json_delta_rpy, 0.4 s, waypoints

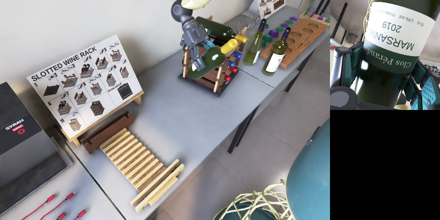R 622 -135 1165, -81 17 -56, -23 -97 3, 73. Base. Camera 276 491 1708, 43 -46 -77, -73 -68 0

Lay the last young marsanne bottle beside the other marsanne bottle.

{"arm": {"position": {"x": 64.0, "y": -99.4, "z": 36.5}, "rotation": {"roll": -12.5, "pitch": -19.5, "yaw": 14.5}, "grip": 0.56}, "base": {"forward": 0.0, "left": 0.1, "turn_left": 0.0}}
